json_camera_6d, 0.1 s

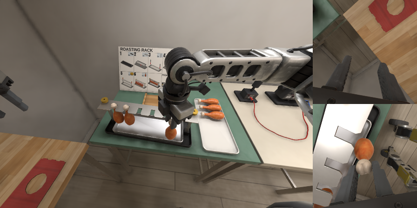R 52 65 372, 0 70 72, 47 63 -62, 25. L -458 20 329, 0 70 72, -85 38 -37, 45. Base. Head -4 46. Camera 503, 0 -70 -72
{"right": {"position": [0.052, 0.065, 0.372], "rotation": [0.883, -0.339, 0.325, 0.469, 0.633, -0.616], "gripper": 0.025}, "left": {"position": [-0.458, 0.020, 0.329], "rotation": [0.525, 0.609, -0.594, -0.851, 0.377, -0.366], "gripper": 0.045}, "base": [0.000, 0.000, 0.000], "head": [-0.070, 0.801]}

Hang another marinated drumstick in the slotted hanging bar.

{"right": {"position": [-0.007, 0.056, 0.380], "rotation": [0.884, -0.335, 0.326, 0.467, 0.637, -0.613], "gripper": 0.023}, "left": {"position": [-0.458, 0.020, 0.330], "rotation": [0.525, 0.609, -0.594, -0.851, 0.378, -0.365], "gripper": 0.045}, "base": [0.000, 0.000, 0.000], "head": [-0.068, 0.798]}
